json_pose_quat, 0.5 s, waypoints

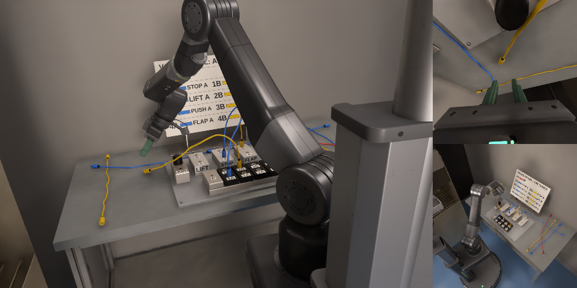R 595 390 95, 12 55 -82, -98 22 1, 29. Base. Camera -451 244 523, 92 -9 -38, -13 -99 -7
{"arm": {"position": [0.595, 0.390, 0.095], "rotation": [0.229, -0.595, 0.747, 0.188], "gripper": 0.029}, "base": [0.000, 0.000, 0.000]}

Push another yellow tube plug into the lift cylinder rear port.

{"arm": {"position": [0.611, 0.395, 0.056], "rotation": [0.257, -0.556, 0.769, 0.185]}}
